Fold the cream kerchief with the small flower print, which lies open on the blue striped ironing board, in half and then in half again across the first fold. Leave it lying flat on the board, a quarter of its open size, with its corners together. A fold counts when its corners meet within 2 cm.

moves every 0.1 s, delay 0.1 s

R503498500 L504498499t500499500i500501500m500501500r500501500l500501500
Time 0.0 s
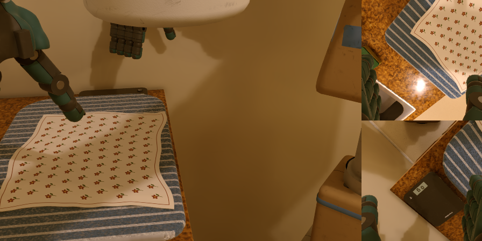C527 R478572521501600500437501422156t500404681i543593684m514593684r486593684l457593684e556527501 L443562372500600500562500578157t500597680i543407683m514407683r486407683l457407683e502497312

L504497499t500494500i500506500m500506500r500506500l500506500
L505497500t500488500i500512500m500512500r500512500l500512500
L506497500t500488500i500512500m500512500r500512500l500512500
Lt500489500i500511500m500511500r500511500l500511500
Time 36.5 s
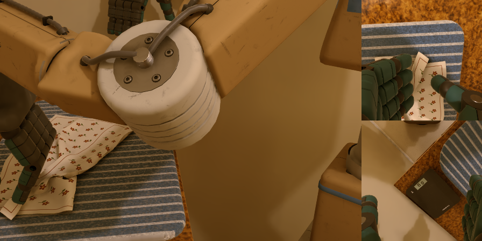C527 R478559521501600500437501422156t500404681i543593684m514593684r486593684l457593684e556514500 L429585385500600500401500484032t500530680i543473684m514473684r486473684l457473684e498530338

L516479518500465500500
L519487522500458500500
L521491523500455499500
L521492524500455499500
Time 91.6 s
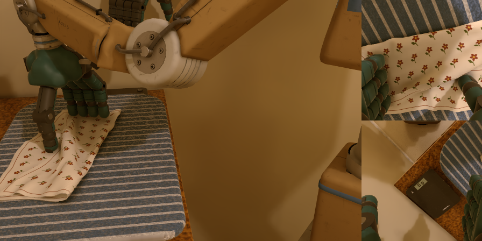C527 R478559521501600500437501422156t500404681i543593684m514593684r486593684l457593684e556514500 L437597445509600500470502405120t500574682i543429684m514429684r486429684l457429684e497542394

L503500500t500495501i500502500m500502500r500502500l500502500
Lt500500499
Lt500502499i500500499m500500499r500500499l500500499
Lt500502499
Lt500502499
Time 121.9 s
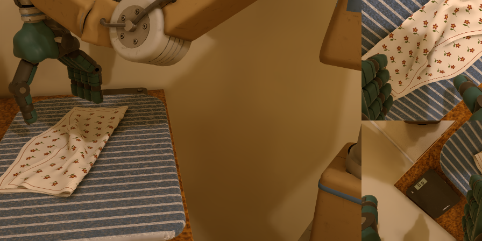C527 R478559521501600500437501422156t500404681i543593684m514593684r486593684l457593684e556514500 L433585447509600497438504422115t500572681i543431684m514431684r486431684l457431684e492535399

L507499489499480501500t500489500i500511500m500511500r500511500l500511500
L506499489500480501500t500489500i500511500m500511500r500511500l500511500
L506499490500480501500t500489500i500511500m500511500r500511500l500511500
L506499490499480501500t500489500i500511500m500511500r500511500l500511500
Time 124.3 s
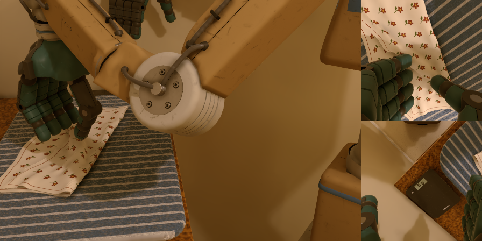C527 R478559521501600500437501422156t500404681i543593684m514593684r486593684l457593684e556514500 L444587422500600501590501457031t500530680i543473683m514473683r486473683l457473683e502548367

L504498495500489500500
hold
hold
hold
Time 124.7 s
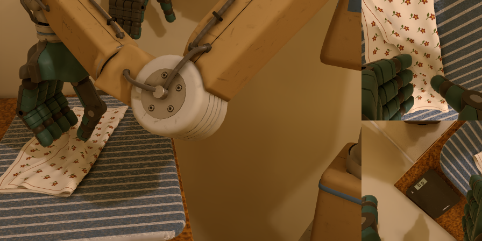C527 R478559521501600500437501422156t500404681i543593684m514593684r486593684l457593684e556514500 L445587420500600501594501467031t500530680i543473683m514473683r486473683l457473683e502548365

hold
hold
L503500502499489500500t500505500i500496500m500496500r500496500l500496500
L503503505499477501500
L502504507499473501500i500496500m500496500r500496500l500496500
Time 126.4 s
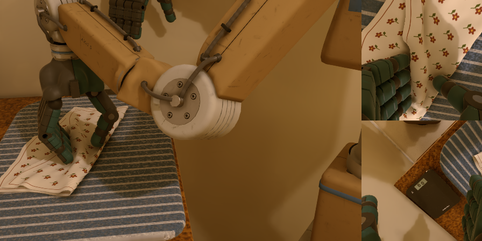C527 R478559521501600500437501422156t500404681i543593684m514593684r486593684l457593684e556513500 L447597426500600498594501533039t500533680i543469684m514469684r486469684l457469684e508553374

Lt500502501
Lt500508501i500494500m500494500r500495500l500495500
L504502500t500516501i500487500m500487500r500489500l500489500
L505502500t500524500i500479499m500482500r500484500l500484500
L506502500t500525500i500485500m500483500r500487500l500487500
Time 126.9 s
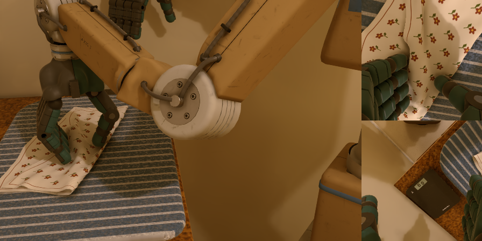C527 R478559521501600500437501422156t500404681i543593684m514593684r486593684l457593684e556513500 L448598426500600498594501533063t500544680i543456684m514456684r486456684l457456684e508553374

L506502500t500523499i500492500m500486499
L506501500t500518499m500490499
L506501501
L506501501t500505500m500496500
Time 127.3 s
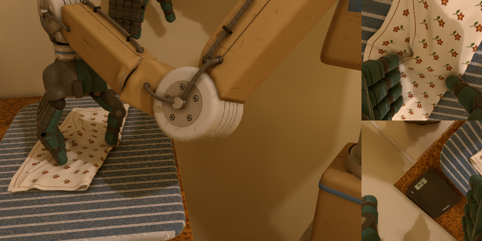C527 R478559521501600500437501422156t500404681i543593684m514593684r486593684l457593684e556513500 L449598427499600498594501533084t500561680i543451683m514451683r486451683l457451683e509554374

L506499501500500501500t500491500i500503500m500502500r500503500l500503500
L506495500t500480500i500507500m500506500r500507500l500507500
L504488500502500503500t500471497i500510499m500510499r500510499l500510499
L503480499504500507500t500475497i500510499m500510499r500510499l500510499
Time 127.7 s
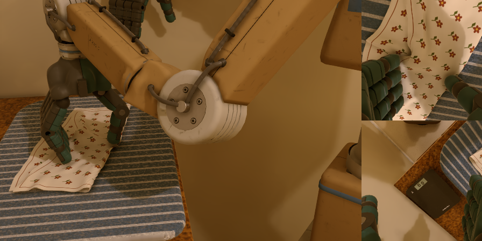C527 R478559521501600500437501422156t500404681i543593684m514593684r486593684l457593684e556513500 L450596427497600499594503533066t500548680i543456683m514456683r486456683l457456683e510555373

L503474499505500509500t500504501i500496500m500496500r500496500l500496500
L502472498506500509500
L501477499504500507500
L500488500502500503500
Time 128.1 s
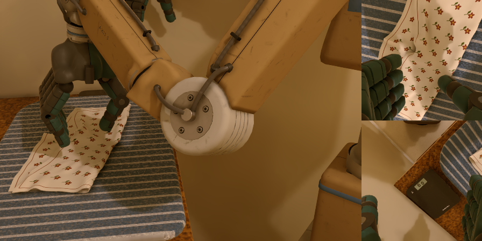C527 R478559520501600500437501422156t500404681i543593684m514593684r486593684l457593684e556514500 L450586427484599507593513533068t500547680i543453683m514453683r486453683l457453683e511555365

hold
hold
hold
L498497490498515499500t500494500i500506500m500506500r500506500l500506500
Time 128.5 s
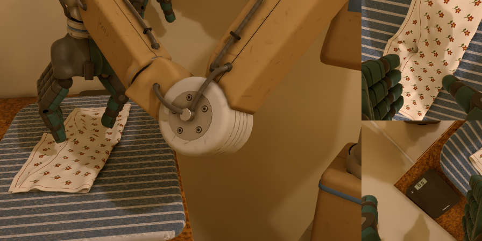C527 R478559521501600500437501422156t500404681i543593684m514593684r486593684l457593684e556513500 L450585427484598507593513534073t500551681i543452683m514452683r486452683l457452683e511555365

L492495480495531498500t500488500i500511500m500511500r500511500l500511500
L489495474494537498500i500512500m500512500r500512500l500512500
L488495475494537497500t500488500i500512500m500512500r500512500l500512500
L489496477494537497500t500488500i500512500m500512500r500512500l500512500
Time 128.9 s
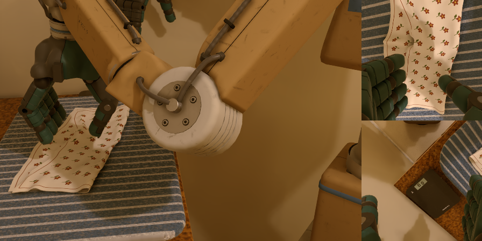C527 R478559520501600500437501422156t500404681i543593684m514593684r486593684l457593684e556514500 L445584417491599505598509483052t500541681i543464683m514464683r486464683l457464683e505548357

L490495479495537497500t500496499i500501500m500501500r500501500l500501500
L491497478496537498500t500488497i500504499m500504499r500504499l500504499
L492498478497536499500t500496500i500503500m500503500r500503500l500503500
L493501478498536500500t500495499i500503500m500503500r500503500l500503500
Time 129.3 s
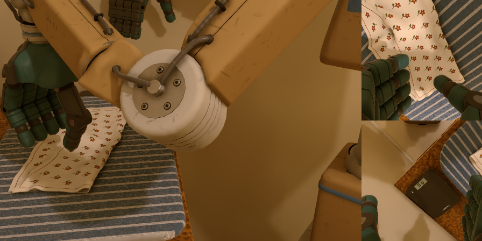C527 R478559521501600500437501422156t500404681i543593684m514593684r486593684l457593684e556514500 L441584408497600502574503433037t500532679i543469683m514469683r486469683l457469683e501542351

L493502479498537500500t500488497i500506499m500506499r500506499l500506499
L493503479498537500500t500501500i500499500m500499500r500499500l500499500
L493503480499537500500t500493498i500503499m500503499r500503499l500503499
L493504479499537500500t500503502i500500501m500500501r500500501l500500501
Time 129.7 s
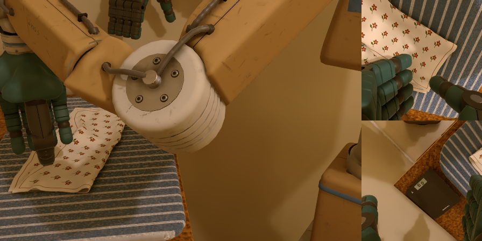C527 R478559521501600500437501422156t500404681i543593684m514593684r486593684l457593684e556514500 L437586398499600501527501404030t500528679i543472683m514472683r486472683l457472683e500538345

L494503481499535499500t500498500i500501500m500501500r500501500l500501500
L497501488499522500500t500493499i500503500m500503500r500503500l500503500
Lt500502501i500500501m500500501r500500501l500500501
hold
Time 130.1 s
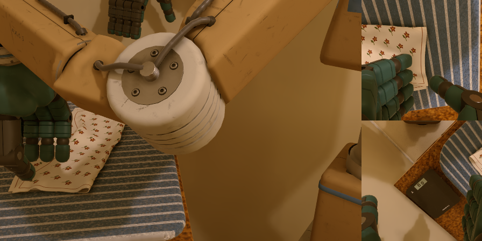C527 R478559521501600500437501422156t500404681i543593684m514593684r486593684l457593684e556514500 L435588393500600500493500400025t500525679i543474683m514474683r486474683l457474683e500536342

hold
Li500499500m500499500r500499500l500499500
hold
L503504501500499500500
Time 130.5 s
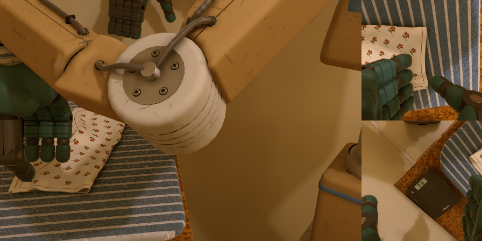C527 R478559521501600500437501422156t500404681i543593684m514593684r486593684l457593684e556514500 L435587393500600500494500400031t500529680i543473684m514473684r486473684l457473684e500536342

L506516504500497500500
L507522505500497500500
L506519504
L503513502
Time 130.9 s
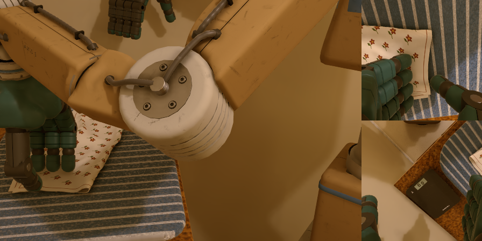C527 R478559521501600500437501422156t500404681i543593684m514593684r486593684l457593684e556514500 L437596395501600500497500400031t500529680i543473684m514473684r486473684l457473684e503541345

L502509500
L502505499
L502504499500499500500
Lt500501500
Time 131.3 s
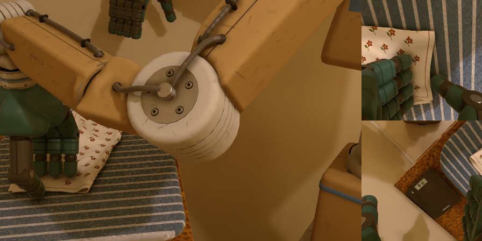C527 R478559521501600500437501422156t500404681i543593684m514593684r486593684l457593684e556513500 L437598395500600501497501400031t500529680i543473683m514473683r486473683l457473683e504542345

L502504499
Lt500502500
Lt500496500i500505500m500505500r500505500l500505500
L502504500
L502504501
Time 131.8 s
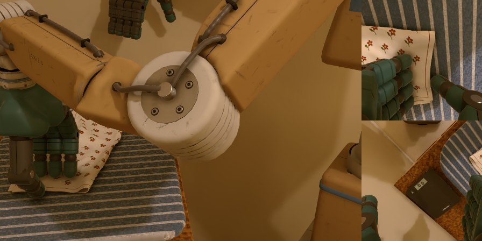C527 R478559521501600500437501422156t500404681i543593684m514593684r486593684l457593684e556513500 L437598395500600501497501400029t500529680i543475683m514475683r486475683l457475683e504542346

L503504502i500504500m500504500r500504500l500504500
L503504502t500496500i500504500m500504500r500504500l500504500
L503504502
L503504502i500504501m500504501r500504501l500504501
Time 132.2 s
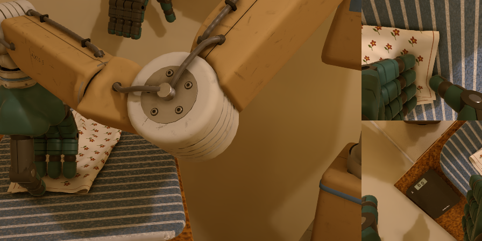C527 R478559521501600500437501422156t500404681i543593684m514593684r486593684l457593684e556513500 L437598396500600501497501400020t500526680i543481683m514481683r486481683l457481683e503542347

Lt500497501
L503504501t500497501i500503501m500503501r500503501l500503501
L503504501t500496500i500504500m500504500r500504500l500504500
L503504501t500495500i500505500m500505500r500505500l500505500
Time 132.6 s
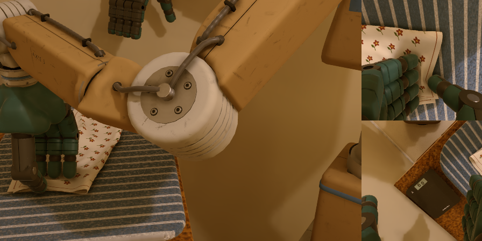C527 R478559521501600500437501422156t500404681i543593684m514593684r486593684l457593684e556513500 L437597397500600501497501400014t500524680i543484683m514484683r486484683l457484683e503542348

L503504501i500505500m500505500r500505500l500505500
L503504502t500495500i500504500m500504500r500504500l500504500
L503504502t500496500i500504500m500504500r500504500l500504500
L503504501t500496500i500504500m500504500r500504500l500504500
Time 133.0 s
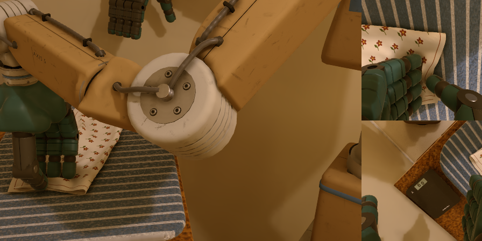C527 R478559521501600500437501422156t500404681i543593684m514593684r486593684l457593684e556513500 L437598398500600500497500400005t500520680i543490683m514490683r486490683l457490683e503543349

Lt500496500i500504500m500504500r500504500l500504500
L503504500t500496501i500504501m500504501r500504501l500504501
Lt500496501i500503501m500503501r500503501l500503501
Lt500495500
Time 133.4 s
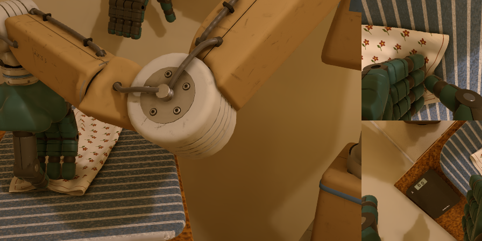C527 R478559521501600500437501422156t500404681i543593684m514593684r486593684l457593684e556513500 L436597399500600500497500400000t500518681i543495683m514495683r486495683l457495683e503543349

Lt500494500
Lt500493500
Lt500493498i500503499m500503499r500503499l500503499
Lt500484493i500507497m500507497r500507497l500507497
L503503502t500476488i500511495m500511495r500511495l500511495
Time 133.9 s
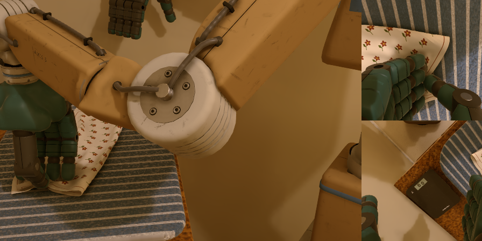C527 R478559521501600500437501422156t500404681i543593684m514593684r486593684l457593684e556513500 L436597398500600500497500400000t500516681i543496684m514496684r486496684l457496684e503543349

L504497505t500474487i500511495m500511495r500511495l500511495
L504490509i500511495m500511495r500511495
L504482513t500475487
L505476517
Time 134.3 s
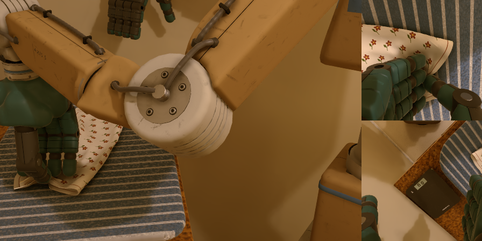C527 R478559521501600500437501422156t500404681i543593684m514593684r486593684l457593684e556513500 L437594402500600500497500400000t500515681i543497684m514497684r486497684l457497684e502543351

L506473520
L506473521501500502500
L505474521502500505500
L505478518502500506500
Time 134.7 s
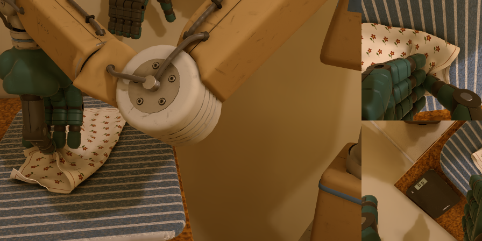C527 R478559521501600500437501422156t500404681i543593684m514593684r486593684l457593684e556514500 L439584411496600502498502400000t500515681i543497684m514497684r486497684l457497683e500542355

L504484513502500506500
L503490507501500504500
hold
hold
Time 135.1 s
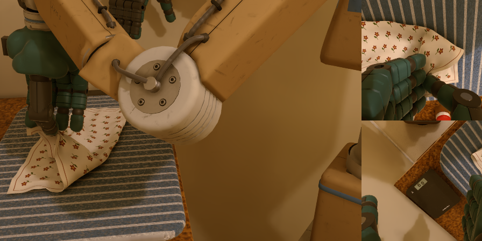C527 R478559521501600500437501422156t500404681i543593684m514593684r486593684l457593684e556514500 L439579415490599503497503400000t500514680i543497683m514497683r486497683l457497683e500543356

L502498500501500500500
hold
hold
hold
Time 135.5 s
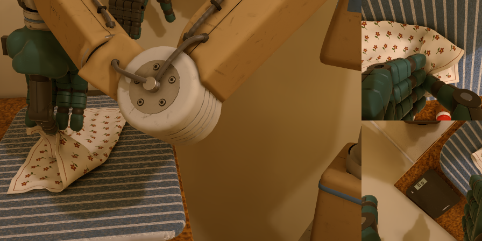C527 R478559521501600500437501422156t500404681i543593684m514593684r486593684l457593684e556514500 L439579415490599504497504400000t500514680i543497683m514497683r486497683l457497683e500543356

hold
L502502495499500499500
L503505490499500497500
L504509485498500495500
L503511482498500495500
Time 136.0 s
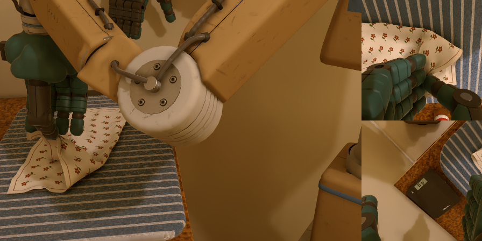C527 R478559521501600500437501422156t500404681i543593684m514593684r486593684l457593684e556514500 L440583410496600502497502400000t500514680i543497683m514497683r486497683l457497683e500542354

L502513481499500496500
L501514481499500497500
L499515481499500498500
L497514483
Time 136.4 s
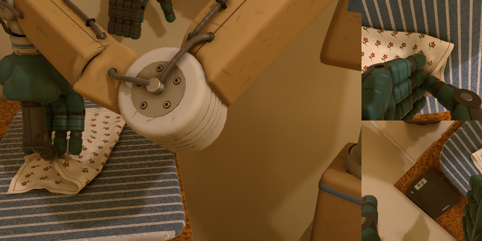C527 R478559521501600500437501422156t500404681i543593684m514593684r486593684l457593684e556514500 L439589403500600501497501400000t500514680i543497683m514497683r486497683l457497683e502542349

L496512486
L496510489
L498507493
L499503496
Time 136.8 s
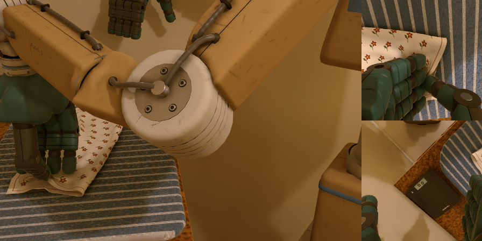C527 R478559521501600500437501422156t500404681i543593684m514593684r486593684l457593684e556514500 L437594398500600501497501400000t500514680i543497683m514497683r486497683l457497683e503541347

L500500498
hold
L502498500
hold
Lt500477488i500509495m500509495r500510495
L501498498t500487493i500500498m500500498r500500498l500500498
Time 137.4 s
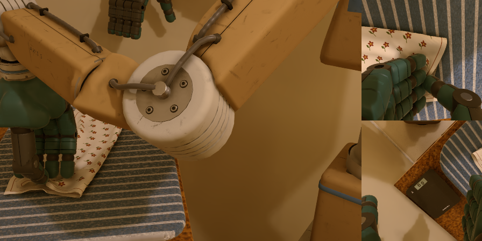C527 R478559521501600500437501422156t500404681i543593684m514593684r486593684l457593684e556514500 L437595397500600500497500400000t500514680i543497683m514497683r486497683l457497683e503541347

L500497497t500506499i500483500m500489500r500490500l500483500
L500496496t500518500i500476500m500474500r500475500l500476500
L500496497t500525501i500480500m500477501r500476501l500480500
L500497496t500521502i500485500m500485500r500484500l500485500
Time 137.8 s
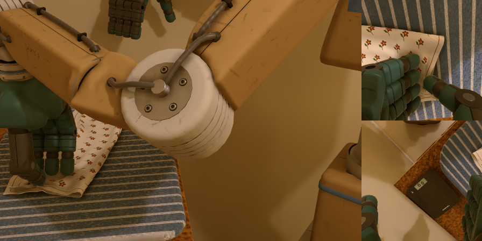C527 R478559521501600500437501422156t500404681i543593684m514593684r486593684l457593684e556514500 L436595396500600501497501400021t500524680i543478684m514478684r486478684l457478684e503541345

L500497495t500513501i500489500m500489500r500489500l500489500
L501497495t500506500
L502496495
L502496495
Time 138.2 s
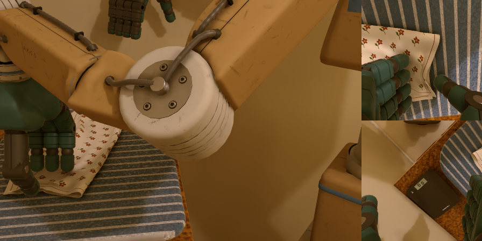C527 R478559521501600500437501422156t500404681i543593684m514593684r486593684l457593684e556514500 L436594394500600501497501400043t500536680i543467684m514467684r486467684l457467684e502539344

L501495496
L501492496
L502487496
L502483497
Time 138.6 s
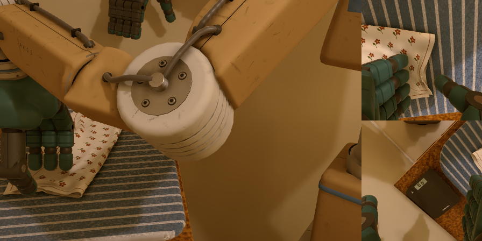C527 R478559521501600500437501422156t500404681i543593684m514593684r486593684l457593684e556514500 L436591392500600501497501400044t500536680i543467684m514467684r486467684l457467684e502537341

L502481498
L501486499
L502493500
hold
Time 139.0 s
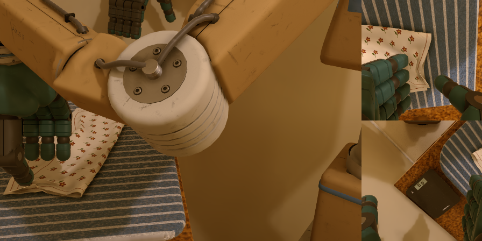C527 R478559521501600500437501422156t500404681i543593684m514593684r486593684l457593684e556514500 L436587392500600501497501400044t500537680i543467684m514467684r486467684l457467684e501535340

hold
L501508505501500500500t500497500i500503500m500503500r500503500l500503500
L500518509502500500500t500495500i500505500m500505500r500505500l500505500
L501520509502500500500i500505500m500505500r500505500l500505500
L501515507502500500500t500495500i500504500m500504500r500504500l500504500
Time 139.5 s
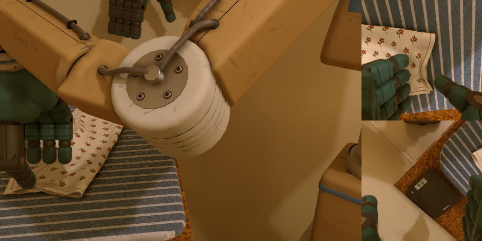C527 R478559521501600500437501422156t500404681i543593684m514593684r486593684l457593684e556514500 L435593395500600503497503400037t500533680i543471684m514471684r486471684l457471684e502539343

L502511503t500495499
L502508501t500499500
L502506499t500496499i500502499m500502499r500502499l500502499
L502504499t500500501i500501500m500501500r500501500l500501500
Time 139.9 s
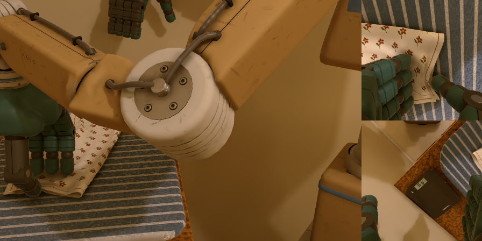C527 R478559521501600500437501422156t500404681i543593684m514593684r486593684l457593684e556514500 L435597395501600504497504400032t500530680i543473683m514473683r486473683l457473683e503541345

Li500500501m500500501r500500501l500500501
Li500499500m500499500r500499500l500499500
L501503501
hold
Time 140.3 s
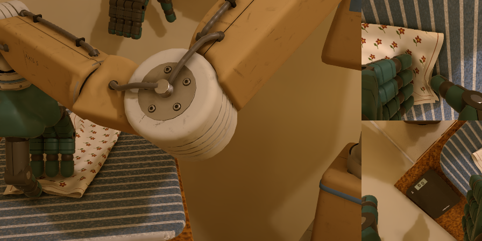C527 R478559521501600500437501422156t500404681i543593684m514593684r486593684l457593684e556513500 L435597395500600503497503400031t500529680i543473683m514473683r486473683l457473683e503541345

Lt500502501
hold
Lt500499501i500502500m500502500r500502500l500502500
L502503501501500500500t500496500i500504500m500504500r500504500l500504500
L502503502500500500500
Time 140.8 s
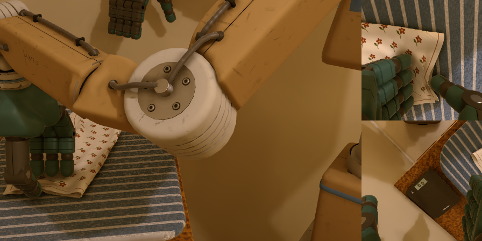C527 R478559521501600500437501422156t500404681i543593684m514593684r486593684l457593684e556513500 L435597395500600502498502400029t500529680i543474683m514474683r486474683l457474683e503541346

L502503504i500504500m500504500r500504500l500504500
L502503505t500496500i500504500m500504500r500504500l500504500
L503503504i500504500m500504500r500504500l500504500
L503503504501500500500i500504501m500504501r500504501l500504501
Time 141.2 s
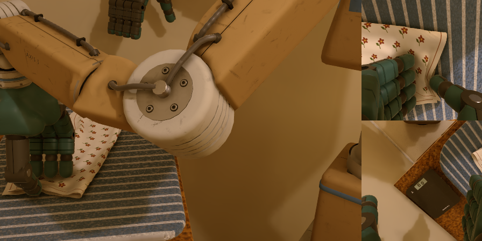C527 R478559521501600500437501422156t500404681i543593684m514593684r486593684l457593684e556513500 L435598397500600501498501400022t500527680i543479683m514479683r486479683l457479683e502542348

L503503503t500497501i500504501m500504501r500504501l500504501
L503503503t500497501i500504501m500504501r500504501l500504501
L503503502t500496500i500504500m500504500r500504500l500504500
L503503503t500495500i500505500m500505500r500505500l500505500
